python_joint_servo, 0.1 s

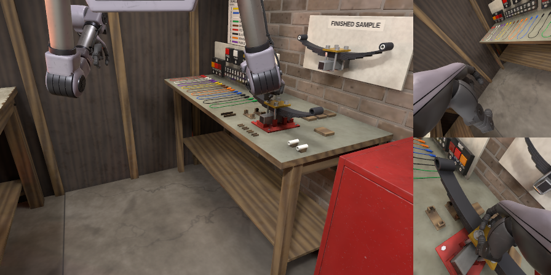R joints -1 16 91 -11 -65 50, 464 -440 978, 1 0 -100, 72 -69 0, 4, tips 15 32 108, 22 58 110, 5 45 63, -12 43 56, -28 41 51. L joints 1 10 129 8 -92 6, 442 299 1144, 0 0 -100, -100 1 0, 38, tips 15 -10 115, 24 -82 117, 5 -43 74, -11 -40 66, -27 -38 59. Torso joints 758. Base. Camera -771 -140 1353, 91 -1 -41, -1 -100 -1
right.servo_j([-0.010, 0.278, 1.595, -0.199, -1.130, 0.875])
right.gripper.move(0.004)
right.move_thumb(0.015, 0.032, 0.108)
right.move_index(0.022, 0.058, 0.110)
right.move_middle(0.005, 0.045, 0.063)
right.move_ring(-0.012, 0.043, 0.056)
right.move_little(-0.028, 0.041, 0.051)
left.servo_j([0.013, 0.174, 2.256, 0.143, -1.614, 0.104])
left.gripper.move(0.038)
left.move_thumb(0.015, -0.010, 0.115)
left.move_index(0.024, -0.082, 0.117)
left.move_middle(0.005, -0.043, 0.074)
left.move_ring(-0.011, -0.040, 0.066)
left.move_little(-0.027, -0.038, 0.059)
torso.move(0.758)
base.move(0.000, 0.000, 0.000)

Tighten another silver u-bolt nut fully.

right.servo_j([0.013, 0.240, 1.564, -0.293, -1.192, 1.012])
right.gripper.move(0.001)
right.move_thumb(0.019, 0.052, 0.097)
right.move_index(0.021, 0.038, 0.096)
right.move_middle(0.005, 0.045, 0.064)
left.servo_j([0.011, 0.175, 2.257, 0.145, -1.614, 0.105])
left.move_thumb(0.016, -0.010, 0.115)
